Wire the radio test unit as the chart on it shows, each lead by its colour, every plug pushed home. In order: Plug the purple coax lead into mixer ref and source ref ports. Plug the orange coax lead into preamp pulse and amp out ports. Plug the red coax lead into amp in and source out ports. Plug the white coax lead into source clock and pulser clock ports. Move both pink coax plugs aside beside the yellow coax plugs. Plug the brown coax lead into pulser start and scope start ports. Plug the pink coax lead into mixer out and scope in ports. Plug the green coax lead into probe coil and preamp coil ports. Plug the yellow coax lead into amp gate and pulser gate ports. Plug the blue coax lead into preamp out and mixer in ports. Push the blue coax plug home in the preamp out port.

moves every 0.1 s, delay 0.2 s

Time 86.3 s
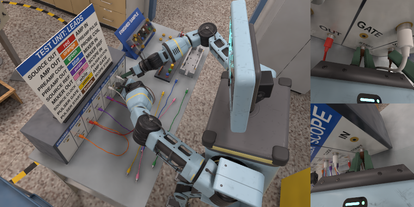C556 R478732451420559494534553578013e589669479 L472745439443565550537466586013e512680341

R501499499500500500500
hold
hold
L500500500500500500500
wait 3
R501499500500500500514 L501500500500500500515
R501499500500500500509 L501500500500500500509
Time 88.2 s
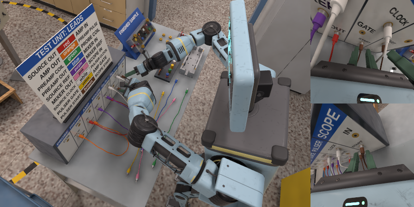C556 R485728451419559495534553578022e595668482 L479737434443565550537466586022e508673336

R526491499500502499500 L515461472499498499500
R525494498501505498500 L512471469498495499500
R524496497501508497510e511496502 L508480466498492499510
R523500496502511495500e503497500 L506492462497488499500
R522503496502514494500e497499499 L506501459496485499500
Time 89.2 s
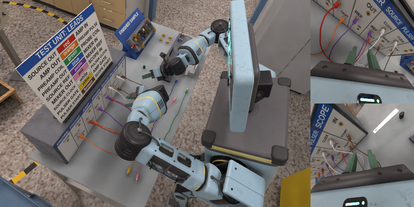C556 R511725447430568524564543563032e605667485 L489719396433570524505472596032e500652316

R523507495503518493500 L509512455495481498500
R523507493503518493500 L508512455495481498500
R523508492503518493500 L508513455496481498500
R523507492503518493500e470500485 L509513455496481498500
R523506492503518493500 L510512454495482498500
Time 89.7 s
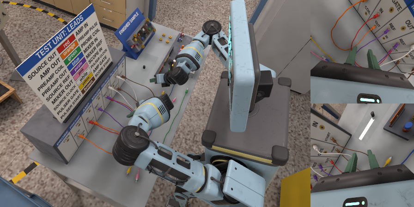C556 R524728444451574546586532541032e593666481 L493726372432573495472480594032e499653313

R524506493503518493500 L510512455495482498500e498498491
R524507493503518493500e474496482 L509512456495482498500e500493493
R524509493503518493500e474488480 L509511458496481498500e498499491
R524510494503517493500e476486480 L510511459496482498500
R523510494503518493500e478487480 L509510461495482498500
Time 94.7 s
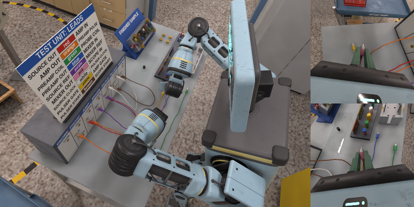C556 R541730443496569572600500506013e569652463 L496731337447569451432500573013e497652305

R474477514500481500500 L480476536500519500500
R473476514500482500500 L481477536501519500500
R474475514500482501500e528496517 L483478535501520500500
R474476514500481501500e529504519 L484477535500520500500
R475478514500481500500e530509521 L486478535500520500500
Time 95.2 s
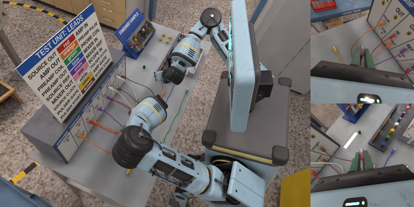C556 R528718451472570566592499540013e581643469 L486718356433569473462500593013e500643308

R473481512500481500500e524507515 L485480535500520501500
R473488507500481500500 L484486534500520500500
R471494501501481501500 L482493533500520500500
R469500497500481501500 L482500531501519500500
R467507494500481500500 L483508532501519500500
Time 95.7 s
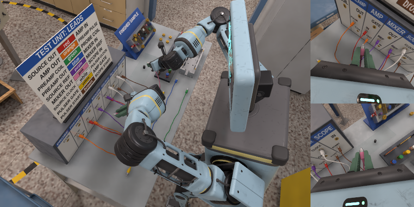C556 R514708457451570552572500569013e595645477 L478708375428569498499501600013e502638308

R466511493500482500500 L483513532500519500500
R466514492500483500500 L483517530500518500500
R468514493499485500500e486507495 L482517525501516500500
R472515497499490500500e487504495 L480517519501511500500
R477515501500494500500 L480516514500506500500
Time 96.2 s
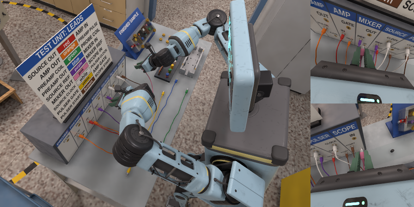C556 R496713455436569534546499589013e592649477 L469714392431569523532501595013e500644309

R484513503500498500500 L484513509
R489507503 L489507505
R495503502 L495503502
hold
hold
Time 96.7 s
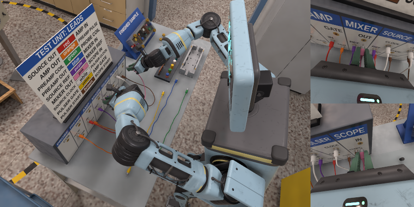C556 R486719456434569529540500592013e586652475 L461720398433569528540501592013e499650312

hold
hold
R496501501 L496501501
R491501503 L492501502
R489501503 L491500502
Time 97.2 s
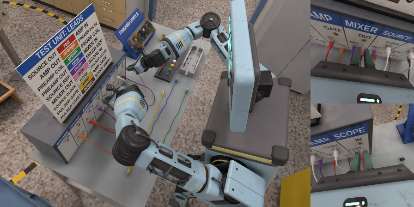C556 R486719456434569529540500592013e585652475 L461720398433569528540501592013e499651312

R491500502 L492499502
R492499502 L492499503
R491499503 L490499503
R487498503 L487499504501500500500e501500504
R485498504 L485499505
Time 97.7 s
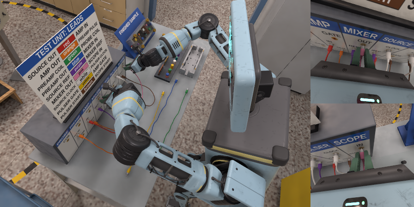C556 R482719457435570529540500592013e582653473 L457719400434569528540501592013e499652313

R486498503500499502500 L487499505
L490499504
R493499500 L494499502
R496499499 L497500500
R497499499 L498500500
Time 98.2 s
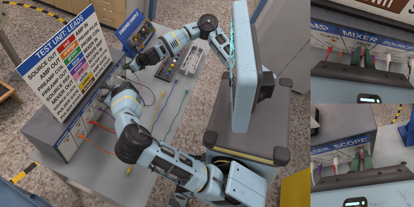C556 R481719458436571529540499592013e581653472 L456719400435571528539501592013e499652314

hold
hold
R499499499 L499499500
R501499498 L501499499
hold
hold
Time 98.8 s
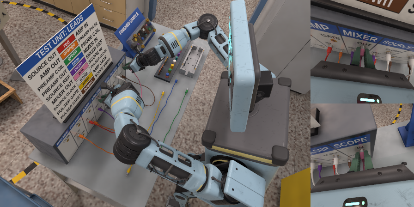C556 R481719458434570529540500592013e582653473 L456719400434569528540500592013e499652314

R501499498500500500515 L501499499500500500514
R501499498500500500509 L501499499500500500509
hold
hold
R501499500 L501500500
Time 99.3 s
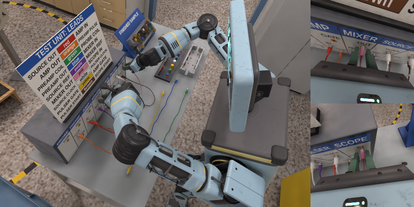C556 R481719457434569529540500592022e582653473 L456719400434569529540500592022e499651313

R508493498 L508493497
R516486495500502500500 L516485492500498500500
R527480493500508500500e513484503 L525479486500491500500
R534481494500514500500 L531479482500485500500
R537485496500518500500 L532485479500482500500
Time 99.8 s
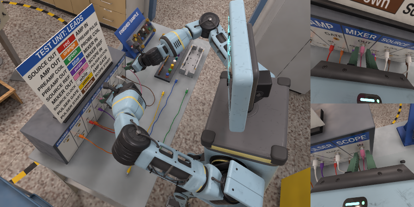C556 R484716456434569529541500591022e585651474 L460716398433569528539500592022e499648311

R538492499500519500500 L530493476499481500500
R538498501500520500500 L528500474499481500500
R540505502500520499500 L528506473500480500500
R541511502500520499500e499500500 L527512471500480500500
R543515503500520499510e498502500 L527517470499480499510e502503509
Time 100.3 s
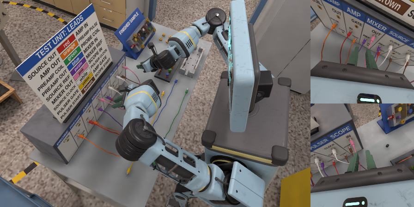C556 R504710454446569548566501575022e589646475 L475710386428569506509500600022e503641313

R544519504500520500500e499505502 L528520468499480499500
R544520505500520500500 L528520468500480500500
R544522505501520499500 L528522468500480500500
R541517503501520499500 L526518469499481500500
R541519502500520499500 L527519469499481500500
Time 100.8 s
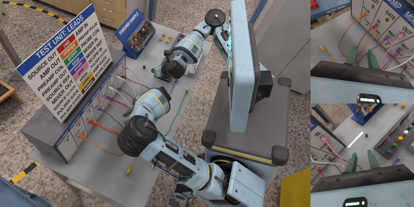C556 R527718455466570563589501546032e589648475 L490718369431569481473500596032e503643317

R541520502500519500500 L528520469500480500500e501506508
R542520502500519500500 L529519470500480500500e503501509
R541519501500520500500 L529517471500481499500e501505506
R540517500500520499500 L529518472500481499500e497512502
R538516498500519499500 L529518473500480500500
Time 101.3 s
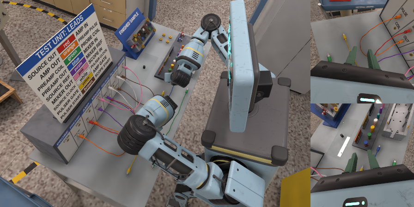C556 R548728455491569572599500513032e588656477 L504728353441569458441499581032e503648320

R537516497500519500500 L530517474500480500500
R537518496500519500500e502516503 L531517476499481499500
R534516495500517500500e502514502 L528515479499483499500
R529513495500515500500e502513501 L523512483500486500500
R520510495500511499500 L516509488500490500500
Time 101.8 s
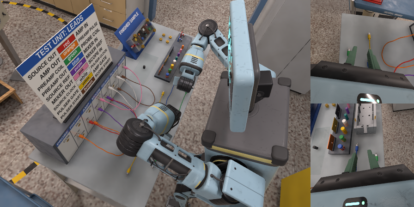C556 R569737454517569570597500477032e589665479 L519738338460569440417500555032e501656321

R511506497500506499500 L510506494500494500500
R504502498500503500500 L505503498500497500500
hold
R500500500
hold
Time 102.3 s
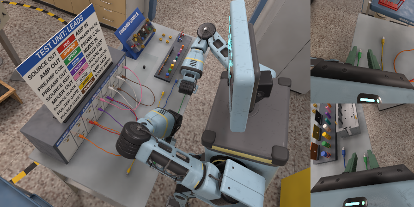C556 R578741452529569567592500461032e589669479 L527742332470569434409500541032e500661321

R500501500 L499501500
R500506500 L499506499
R500512499500499500500 L499513497
R500521498 L499522497
R501527498 L499528498
R500526499499499500500 L499525499
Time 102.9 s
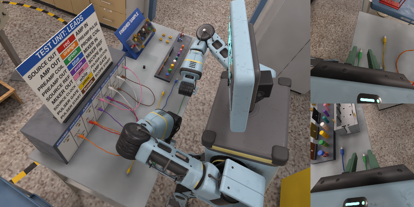C556 R578745451528569567592500461032e588671479 L527746331471569434409500541032e500663321

R499520500 L499518499
R500512500 L499511499
R500506499 L499506499
R500502499 L500502500501500499500
hold
